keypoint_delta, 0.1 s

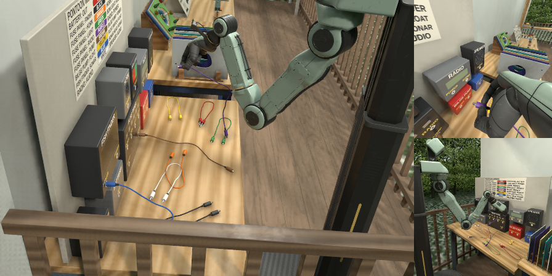R -58 669 1533, -47 85 -22, -20 13 97, 1, tips 24 40 129, 25 67 131, 8 54 76, -13 52 67. Base. Camera 964, 3 54 84, 100 -6 0

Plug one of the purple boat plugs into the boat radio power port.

R460539505495502515501501507t501509496i502492495m500500500r500499500
